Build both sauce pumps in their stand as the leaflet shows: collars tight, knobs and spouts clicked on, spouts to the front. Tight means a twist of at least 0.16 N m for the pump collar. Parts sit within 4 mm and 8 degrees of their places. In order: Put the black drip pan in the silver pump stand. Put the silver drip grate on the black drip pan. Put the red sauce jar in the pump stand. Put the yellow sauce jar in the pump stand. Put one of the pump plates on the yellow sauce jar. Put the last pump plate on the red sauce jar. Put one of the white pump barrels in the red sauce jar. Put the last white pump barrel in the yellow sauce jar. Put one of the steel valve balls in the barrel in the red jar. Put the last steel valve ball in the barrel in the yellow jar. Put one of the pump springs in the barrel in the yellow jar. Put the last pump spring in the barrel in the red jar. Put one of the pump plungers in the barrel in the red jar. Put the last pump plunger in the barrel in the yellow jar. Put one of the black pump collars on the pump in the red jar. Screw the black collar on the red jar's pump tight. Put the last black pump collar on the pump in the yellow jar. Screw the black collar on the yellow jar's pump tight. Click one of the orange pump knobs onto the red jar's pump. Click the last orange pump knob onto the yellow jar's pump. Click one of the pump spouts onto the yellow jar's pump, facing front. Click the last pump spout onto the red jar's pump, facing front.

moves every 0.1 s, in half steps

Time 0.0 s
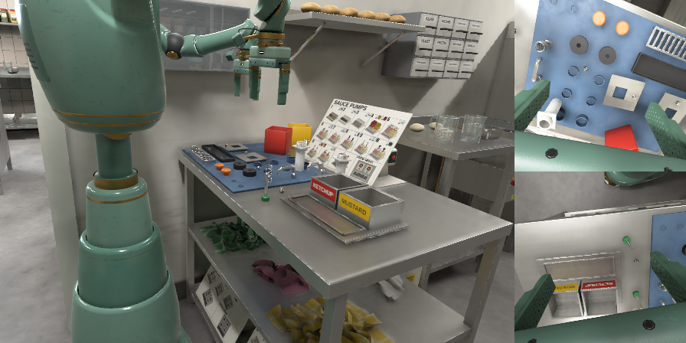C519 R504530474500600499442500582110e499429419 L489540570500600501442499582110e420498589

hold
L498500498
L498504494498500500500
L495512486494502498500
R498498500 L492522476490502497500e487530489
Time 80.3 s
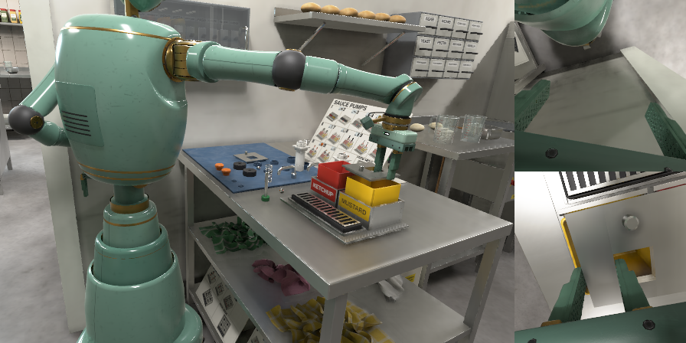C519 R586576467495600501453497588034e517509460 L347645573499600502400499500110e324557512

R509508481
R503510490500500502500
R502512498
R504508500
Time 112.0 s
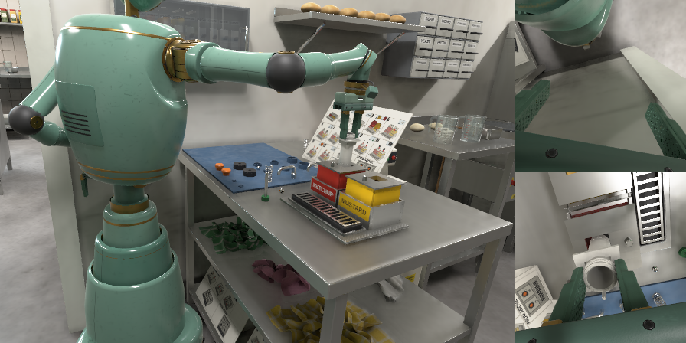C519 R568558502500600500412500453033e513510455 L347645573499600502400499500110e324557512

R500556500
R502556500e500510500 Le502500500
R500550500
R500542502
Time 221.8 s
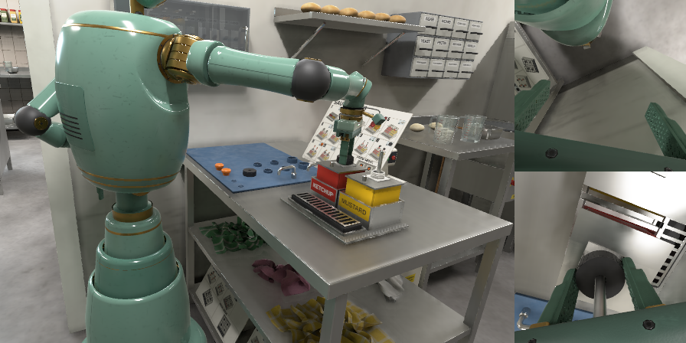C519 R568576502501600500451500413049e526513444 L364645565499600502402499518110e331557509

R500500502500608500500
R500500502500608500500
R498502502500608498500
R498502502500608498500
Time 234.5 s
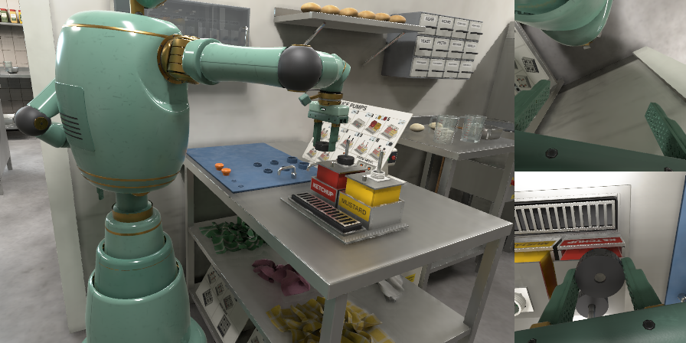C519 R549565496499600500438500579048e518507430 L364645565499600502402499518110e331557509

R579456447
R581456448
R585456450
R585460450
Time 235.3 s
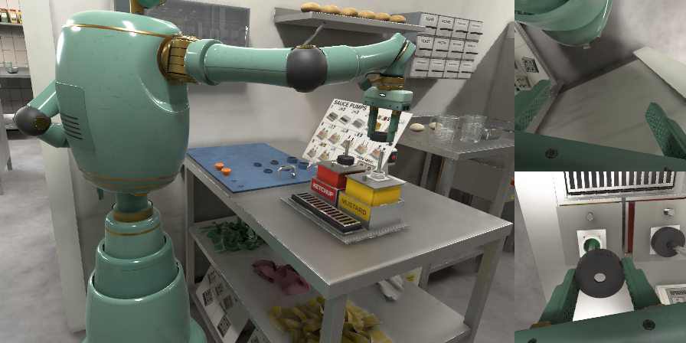C519 R582553475499600500438499579048e522507437 L364645565499600502402499518110e331557509

R506518500
hold
hold
hold
hold
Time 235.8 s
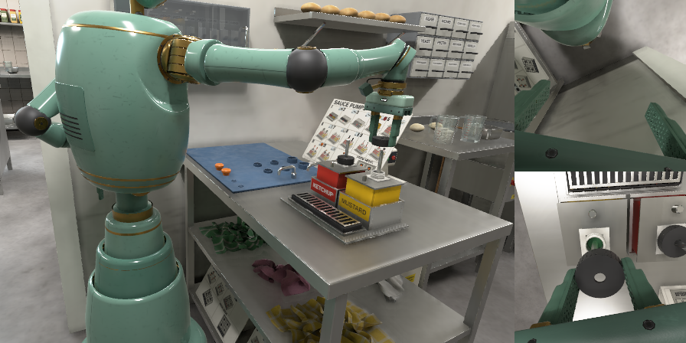C519 R583555475500600499438500579048e522508437 L364645565499600502402499518110e331557509

R498506498
R500514494
R499520490
R499524488
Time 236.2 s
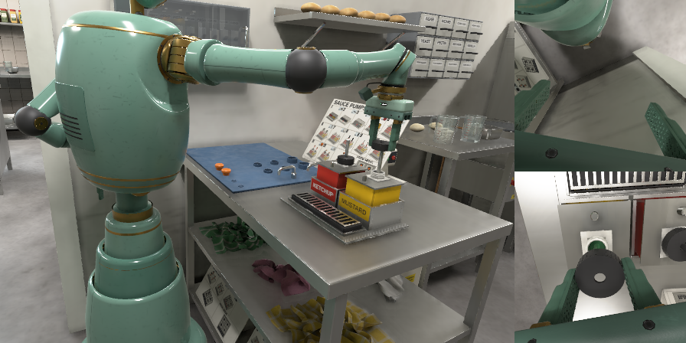C519 R583558474500600499438500579048e522508436 L364645565499600502402499518110e331557509

R499522492
R500518496
R500516500
R500512500
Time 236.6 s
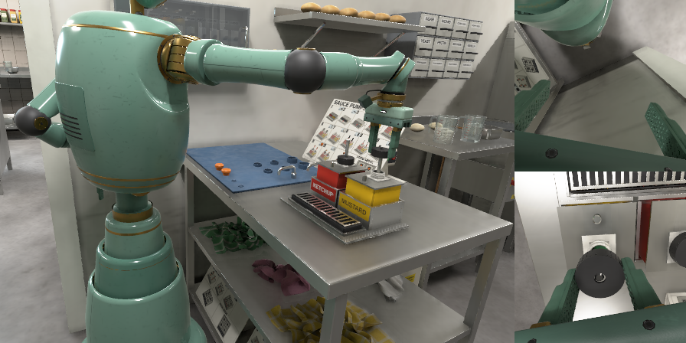C519 R583562473500600499438500579048e521508436 L364645565499600502402499518110e331557509

R500506500
hold
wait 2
R500506500
R500514500
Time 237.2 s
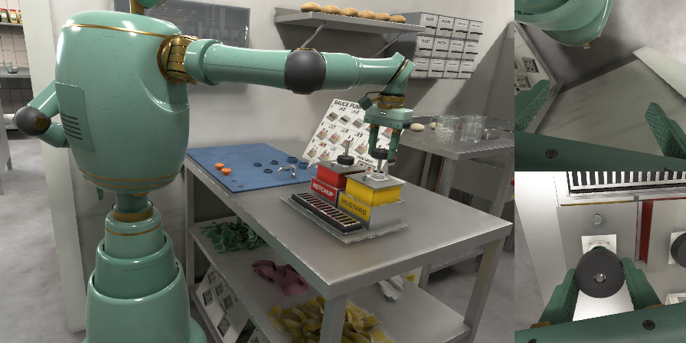C519 R583563473500600499438500579048e521508436 L364645565499600502402499518110e331557509

R500530500
R500542502
R500542502
R498536500
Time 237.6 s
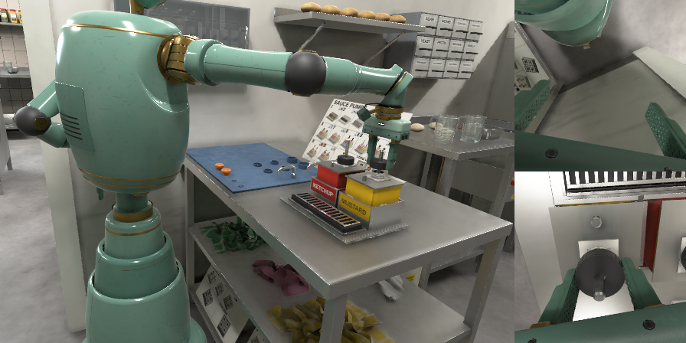C519 R584571473500600499438500579048e522510436 L364645565499600502402499518110e331557509

R498526500
R500518498
R500506500
R500502500
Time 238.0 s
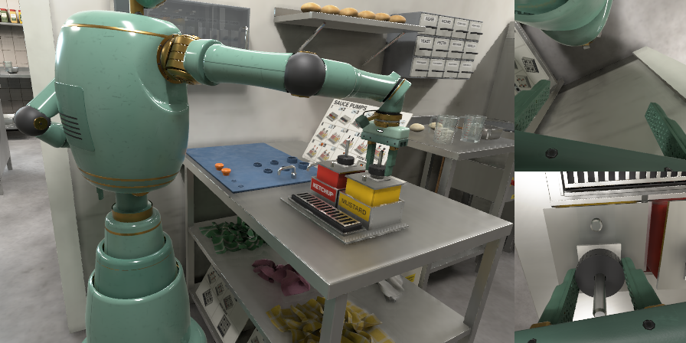C519 R583574473500600499438501579048e522510436 L364645565499600502402499518110e331557509

hold
hold
R500502500500542500500
R500502500500584500500
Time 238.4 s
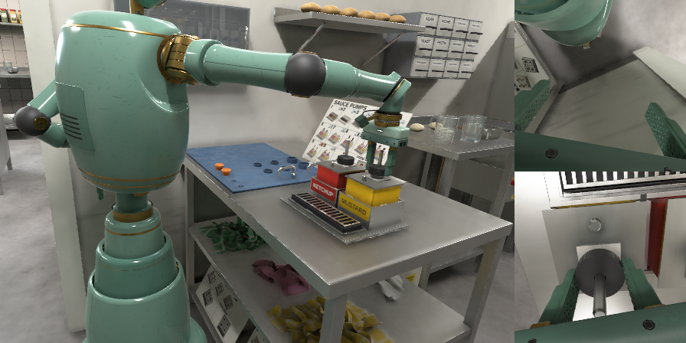C519 R583574473500600499447501585048e522510436 L364645565499600502402499518110e331557509

R500502500500604500500
R500502500500606500500
R500502500500608500500
R500502502500608500500
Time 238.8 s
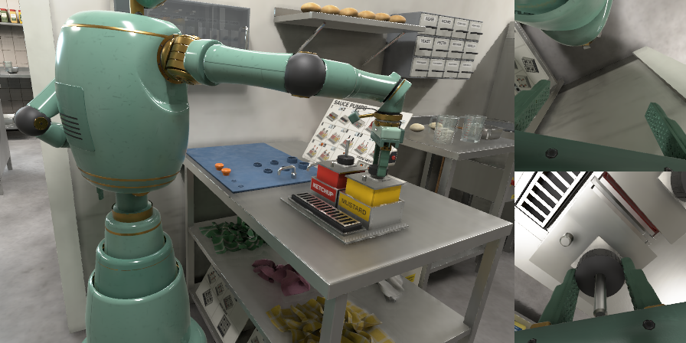C519 R583575473499600500520501598048e522510436 L364645565499600502402499518110e331557509

R498502502500608500500
R498502500500606500500
R498502500500606500500
R500502502500606500500
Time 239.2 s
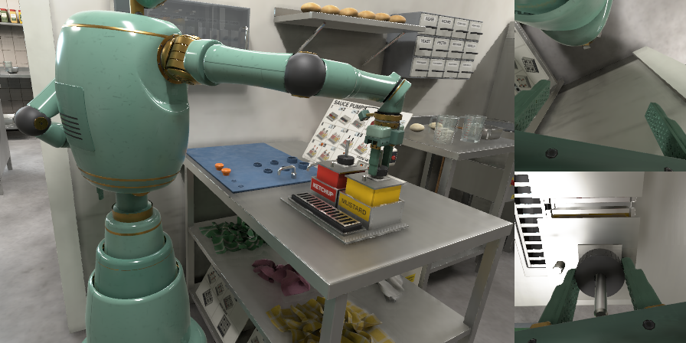C519 R583575473499600500582501557048e522510436 L364645565499600502402499518110e331557509

R500502502500606500500
R500502502500600500500
R500502500500564500500
R500502500500526500500
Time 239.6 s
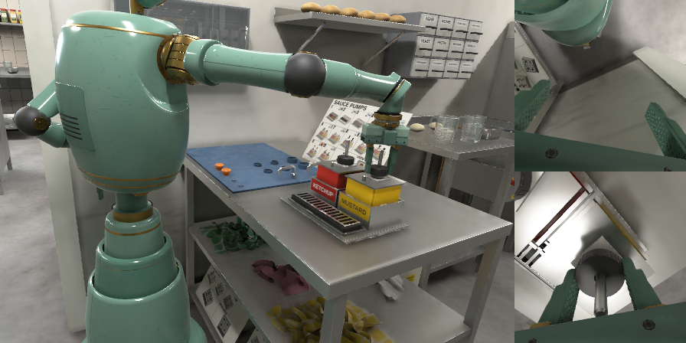C519 R583575473499600501600501496048e522510436 L364645565499600502402499518110e331557509

hold
hold
R500500500
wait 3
R500500500500500500514
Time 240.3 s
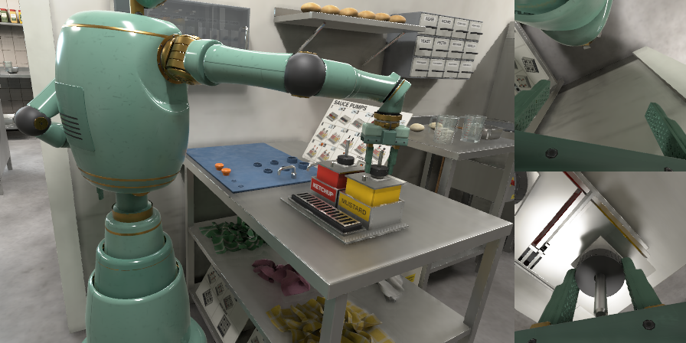C519 R583575473499600501600501493048e522510436 L364645565499600502402499518110e331557509

R500500500500500500510
hold
hold
hold
hold
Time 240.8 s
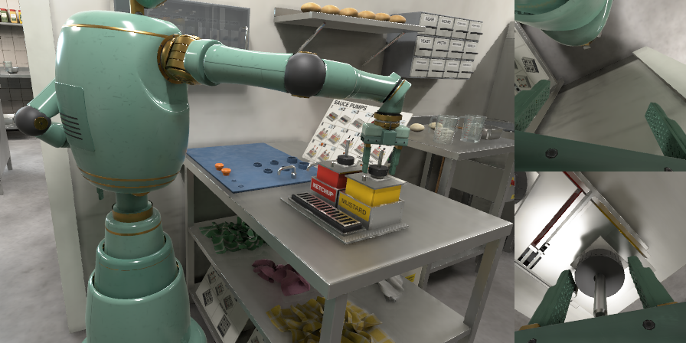C519 R583575473499600501600501493059e522510436 L364645565499600502402499518110e331557509

R500500500500500500506
hold
R500498500500498500500
R500498500500464500500
R498500500500422500500
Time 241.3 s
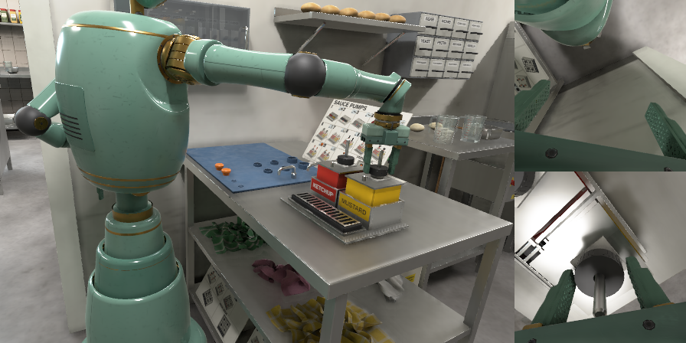C519 R583575473499600501599501511058e522510436 L364645565499600502402499518110e331557509

R498502500500396500500
R500500500500390500500
R500500500500390500500
R498500500500390500500
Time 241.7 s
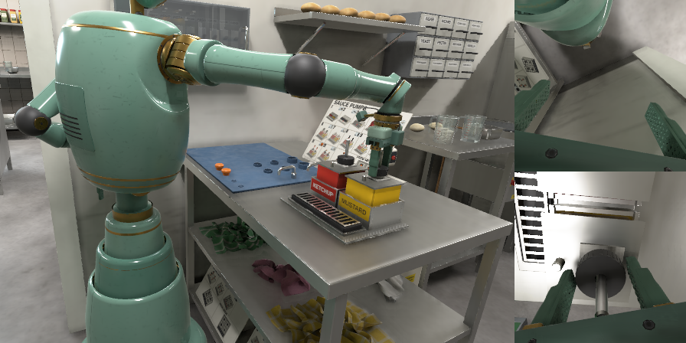C519 R583575473499600500562501578058e522511436 L364645565499600502402499518110e331557509

R498500500500390500500
R500498500500392500500
R500498500500392500500
R500500500500390500500
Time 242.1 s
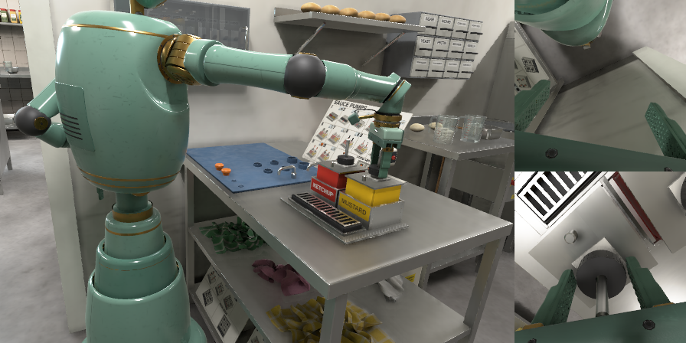C519 R583575473500600500488500599058e522511436 L364645565499600502402499518110e331557509

R500500500500390500500
R500498500500390500500
R500498502500390500500
R500498502500390500500
